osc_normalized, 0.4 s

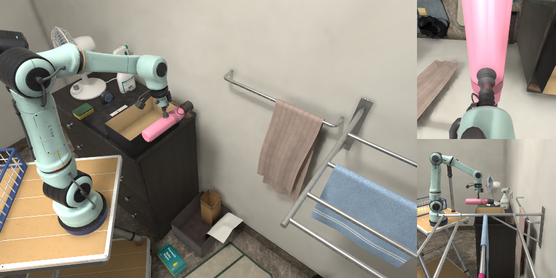R 594 169 336, 11 -11 -99, -84 51 -15, 0. Camera 673 -676 1068, 7 69 -72, 99 -10 -1

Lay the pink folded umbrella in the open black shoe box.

[-0.289, 0.541, -0.302, 0.070, 0.063, -0.002, 1.00]
